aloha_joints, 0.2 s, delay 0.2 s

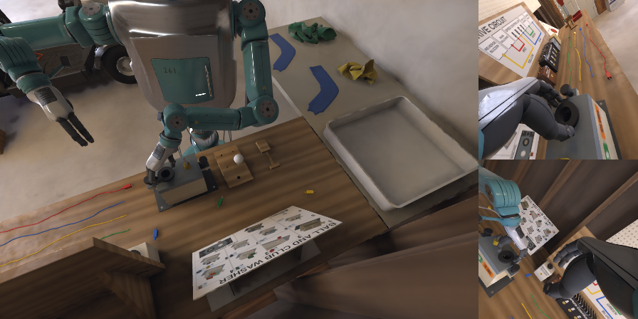R joints 85 80 -63 132 84 -58 21, 420 -241 373, 17 12 -98, 80 56 21, 46, tips 15 16 124, 24 77 125, 7 78 126. L joints 59 10 -69 102 34 -78 39, 443 -74 177, 0 0 -100, -77 64 0, 53, tips 15 -12 125, 24 -80 125, 6 -79 126. Torso joints 370. Base. Camera 817 161 863, -51 3 -86, 6 100 0
[1.032, 0.174, -1.211, 1.773, 0.585, -1.370, 0.676, 0.55, 0.015, -0.012, 0.125, 0.024, -0.080, 0.125, 0.006, -0.079, 0.126, 1.485, 1.396, -1.098, 2.307, 1.474, -1.006, 0.368, 0.48, 0.015, 0.016, 0.124, 0.024, 0.077, 0.125, 0.007, 0.078, 0.126, 0.370, 0.000, 0.000, 0.000]

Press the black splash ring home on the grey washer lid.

[1.040, 0.168, -1.205, 1.778, 0.591, -1.385, 0.678, 0.35, 0.015, -0.022, 0.125, 0.024, -0.071, 0.126, 0.006, -0.071, 0.126, 1.484, 1.397, -1.098, 2.307, 1.475, -1.006, 0.368, 0.49, 0.015, 0.016, 0.124, 0.024, 0.078, 0.125, 0.007, 0.078, 0.125, 0.370, 0.000, 0.000, 0.000]
